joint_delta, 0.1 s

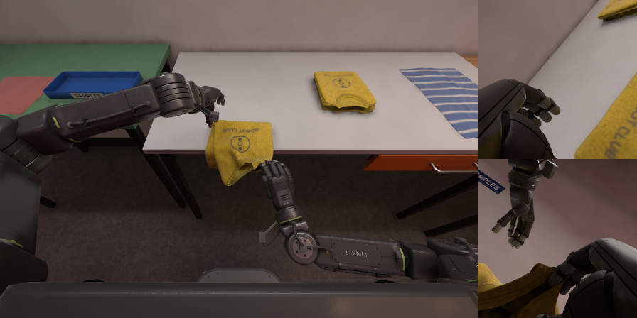R joints 23 49 -84 130 -79 -69 102, 399 -72 860, 87 25 -41, 40 11 91, 32, tips 13 17 104, 18 61 105, 3 62 105, -11 62 102, -23 64 92. L joints 79 42 -81 114 41 -63 59, 561 70 935, 23 -9 -97, -91 35 -24, 70, tips 13 2 105, 18 -80 106, 3 -81 105, -11 -81 102, -23 -81 90. Torso joints 648. Base. Head 0 54. Camera 126 0 1308, 58 0 -81, 0 -100 0

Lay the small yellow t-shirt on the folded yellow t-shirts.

R500500500499499500502500t500500500i500500500m500500500r500500500l500500500 L533446495411602468441499t500499500i500500500m500500500l500499500 B500500500
